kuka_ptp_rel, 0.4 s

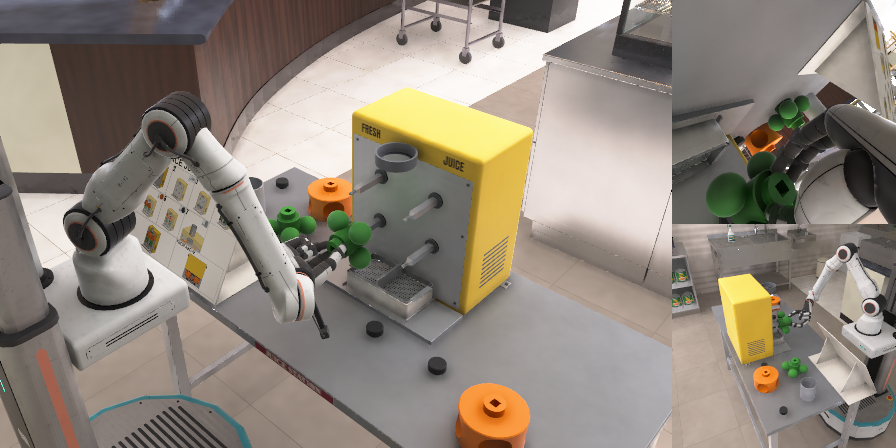R joints 68 35 119 39 100 63, 479 -291 170, 100 6 1, -5 90 -43, 34, tips 18 40 176, 34 95 178, 9 97 178, -14 61 79, -31 59 72. Torso joints 505. Base. Camera -468 -1208 1135, 60 57 -56, 69 -73 -1

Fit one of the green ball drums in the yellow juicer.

PTP_REL {A1 -3.42, A2 1.11, A3 -2.33, A4 3.49, A5 -1.41, A6 2.27}
GRIP(18.8)
